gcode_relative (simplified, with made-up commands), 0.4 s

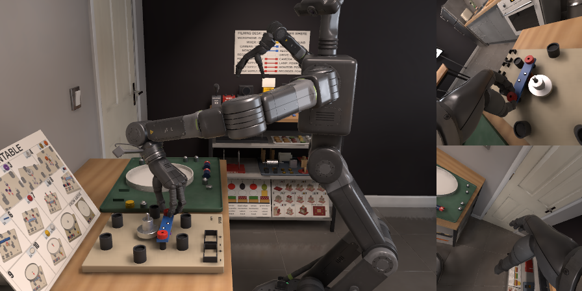R 306 -329 353, 0 0 -100, 100 0 0, 96, tips 15 -12 123, 21 106 124, 4 106 125, -13 107 122, -28 104 102. L 389 505 69, 0 0 -100, 92 -39 0, 17, tips 15 -30 124, 25 -62 125, 5 -62 125, -10 -41 57, -22 -41 52. Base. Camera 40 1368 524, 23 -93 -28, -97 -24 1

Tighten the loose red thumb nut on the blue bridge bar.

T2 G91 G1 X-0.7 Y0.7 Z0.0 A0.0 B0.0 C-16.0 S2.6
T2 M100 (thumb) -0.6 4.0 2.0
T2 M100 (index) 0.3 -1.8 0.1
T2 M100 (middle) -0.2 -1.6 1.7
T2 M100 (ring) 0.3 -1.7 -0.4
T2 M100 (little) -0.4 -1.2 -1.1
